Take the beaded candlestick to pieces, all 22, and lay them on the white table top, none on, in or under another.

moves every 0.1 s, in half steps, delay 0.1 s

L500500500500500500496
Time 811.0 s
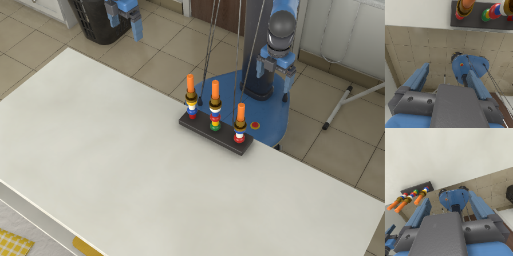C551 R436712517500600500425500566094e462676588 L550754500500600500425500566094e566713576

L495500497496500503500
L487502491489498508490
L479506484482496513500
L473508479477496517484
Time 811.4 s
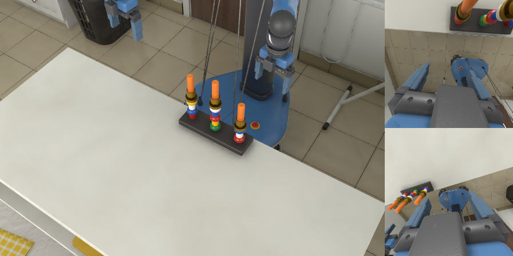C551 R436712517500600500425500566094e462676588 L547755498495600492424501565084e567713579

L469506477475496521500
L468506479473494522494
L466506478474494520500
L466506478474496520494
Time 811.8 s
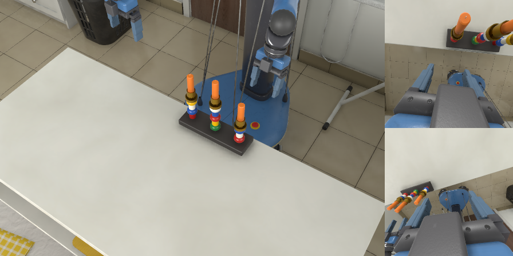C551 R436712517500600500425500566094e462676588 L540756493480594473421501562072e568713586

L469506477473496522500
L470504475474494520494
L470504475474494520500
L470506480474496520496
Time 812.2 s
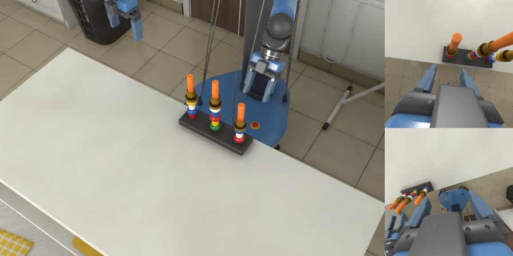C551 R436712517500600500425500566094e462676588 L532757488468583454419501558060e570713592

L474504482476496519500
L479502484481496515500
L487500491486498509500
L495500497
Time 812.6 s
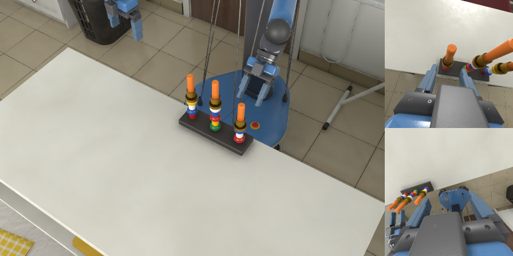C551 R436712517500600500425500566094e462676588 L528758484461571442417500556056e571713596

hold
hold
L498500495
L495502488
L491506479499500502500
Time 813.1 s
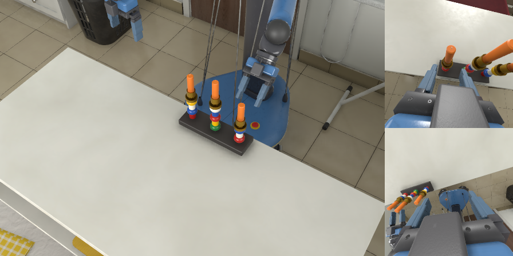C551 R436712517500600500425500566094e462676588 L527758483460571442417500556056e571713594

L485508472
L485508472
L485504472
L484504474
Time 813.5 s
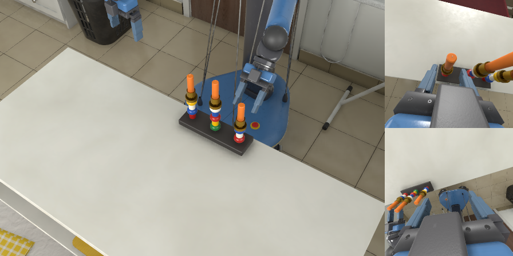C551 R436712517500600500425500566094e462676588 L524760477460570441417500556056e569713588

L484504474
L489504478
L493502487
L497500494
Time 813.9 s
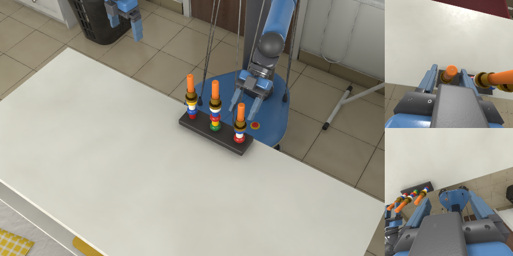C551 R436712517500600500425500566094e462676588 L521761472460570441417500556056e567713583

hold
hold
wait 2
L499500502500500500496
L498500504
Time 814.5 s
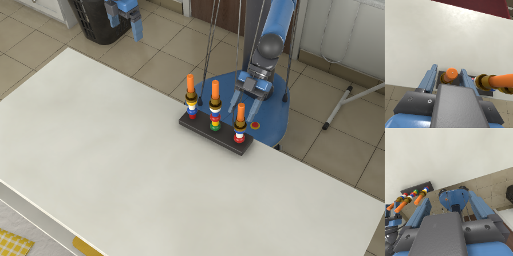C551 R436712517500600500425500566094e462676588 L521761472460570441417500556056e567713582

hold
hold
L500498500500500500496
hold
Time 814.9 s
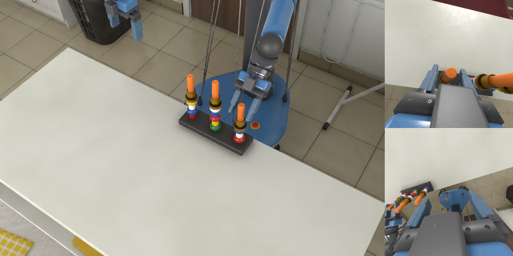C551 R436712517500600500425500566094e462676588 L521761472460570441417500556048e567713583

L500498500500500500496
hold
L500500500500500500496
hold
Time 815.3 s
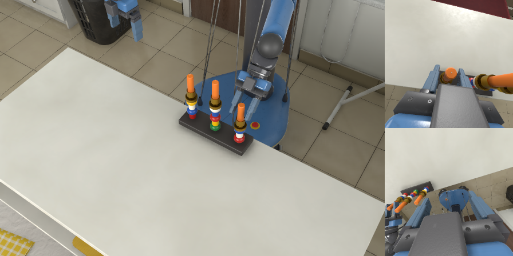C551 R436712517500600500425500566094e462676588 L521761472460570441417500556040e567713583

L500500500500500500496
hold
L500498500500500500496
hold
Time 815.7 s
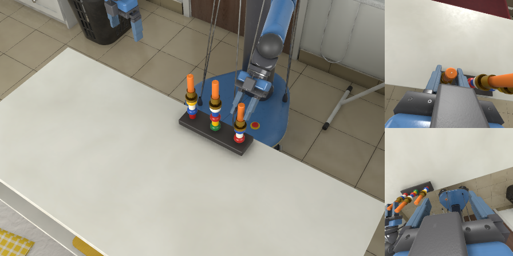C551 R436712517500600500425500566094e462676588 L521761472460570441417500556032e567713582

L500500500500500500496
hold
L501500503500500500496
hold
